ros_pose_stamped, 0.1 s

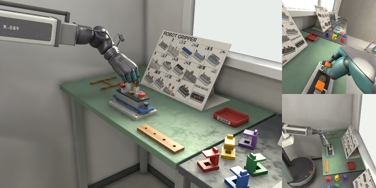R 574 -343 129, 39 -13 -91, -29 -96 1, 0, tips 15 38 121, 16 63 122, 7 33 70, -8 28 64, -17 31 57. Base. Camera -315 -1002 529, 75 54 -38, 58 -81 0
pose: {position: {x: 0.5742, y: -0.3428, z: 0.1287}, orientation: {x: 0.966, y: -0.145, z: 0.209, w: 0.035}}
gripper: {position: 0.0000}
thumb: {thumb_x: 0.0154, thumb_y: 0.0382, thumb_z: 0.1212}
index: {index_x: 0.0156, index_y: 0.0630, index_z: 0.1223}
middle: {middle_x: 0.0074, middle_y: 0.0328, middle_z: 0.0700}
ring: {ring_x: -0.0076, ring_y: 0.0284, ring_z: 0.0642}
little: {little_x: -0.0170, little_y: 0.0306, little_z: 0.0565}
base: {forward: 0.0000, left: 0.0000, turn_left: 0.000}

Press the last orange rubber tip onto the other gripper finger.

pose: {position: {x: 0.5749, y: -0.3415, z: 0.1280}, orientation: {x: 0.966, y: -0.145, z: 0.209, w: 0.035}}
thumb: {thumb_x: 0.0193, thumb_y: 0.0596, thumb_z: 0.1110}
index: {index_x: 0.0194, index_y: 0.0390, index_z: 0.1147}
middle: {middle_x: 0.0074, middle_y: 0.0329, middle_z: 0.0697}
ring: {ring_x: -0.0078, ring_y: 0.0284, ring_z: 0.0637}
little: {little_x: -0.0166, little_y: 0.0306, little_z: 0.0570}
base: {forward: -0.0003, left: 0.0001, turn_left: 0.000}
